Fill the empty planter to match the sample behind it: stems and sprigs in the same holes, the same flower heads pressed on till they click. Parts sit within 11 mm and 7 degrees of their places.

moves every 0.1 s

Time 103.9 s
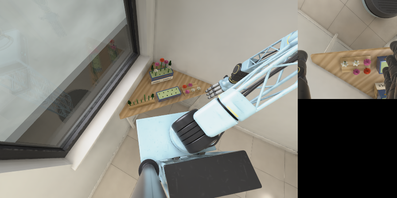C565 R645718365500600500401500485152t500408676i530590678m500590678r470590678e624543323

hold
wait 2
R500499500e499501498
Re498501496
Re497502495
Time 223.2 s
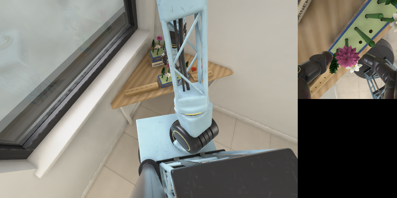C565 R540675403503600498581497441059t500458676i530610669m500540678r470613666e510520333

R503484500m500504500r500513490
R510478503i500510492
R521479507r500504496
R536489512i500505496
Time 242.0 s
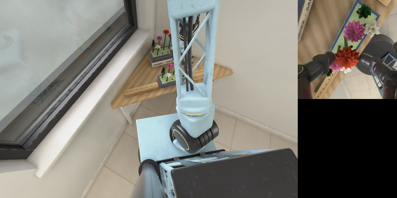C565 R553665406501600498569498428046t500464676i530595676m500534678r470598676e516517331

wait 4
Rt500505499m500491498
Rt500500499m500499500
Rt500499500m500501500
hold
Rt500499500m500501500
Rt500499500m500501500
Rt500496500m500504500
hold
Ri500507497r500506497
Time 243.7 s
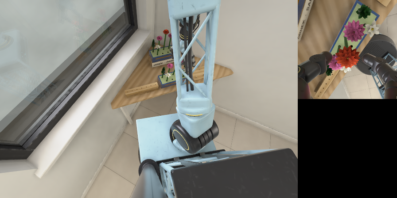C565 R553664406501600498569498428061t500457676i530615665m500542678r470612668e516516330

R500469500t500488500i500509493m500511500r500507495
R500460499t500488500m500511500r500507494
R500456497i500503497r500506495
R500459492501500500500r500505496
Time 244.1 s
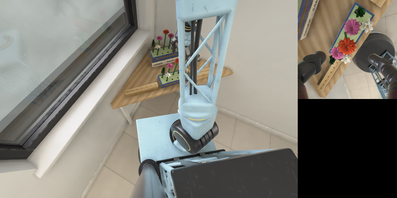C565 R553651405501600499569498428084t500446676i530624658m500553678r470615665e519510319

R500464487501500501500i500501499
R500472485r500505496
R500482487r500505496
R499491491500500500500r500505496
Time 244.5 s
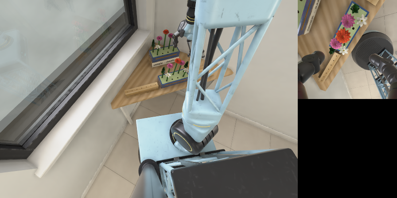C565 R553636400500600500569500428089t500443676i530625657m500555678r470620662e525505306

Rr500505495
hold
hold
hold
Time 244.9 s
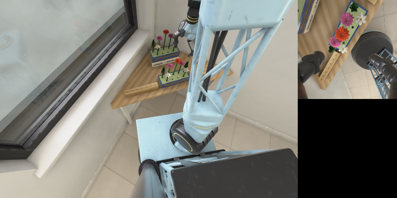C565 R553636398500600500569500428089t500443676i530625657m500555678r470624657e527504304

hold
hold
hold
hold
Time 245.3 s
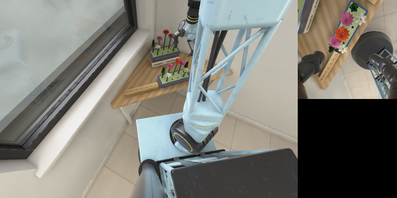C565 R553636399500600500569500428089t500443676i530625657m500555678r470624657e526504304

hold
hold
hold
hold
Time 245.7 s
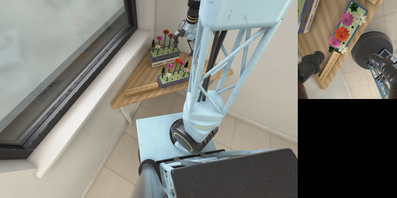C565 R553635399500600500569500428089t500443676i530625657m500555678r470624657e526504304

done
